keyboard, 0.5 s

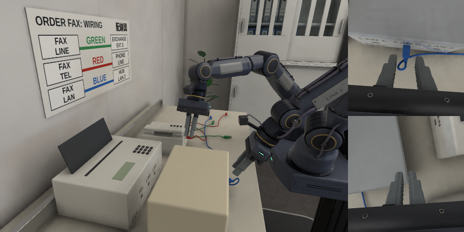R 61 338 745, -16 93 -34, -93 -3 36, 8. L 207 400 620, -49 86 12, 24 0 97, 28. Base. Camera 492, 1 34 94, 100 -2 0

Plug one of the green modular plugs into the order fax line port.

R> d39 r10 w51 i8 q18 l2 z6 L> a2 r40 w19 i7 e1 l5
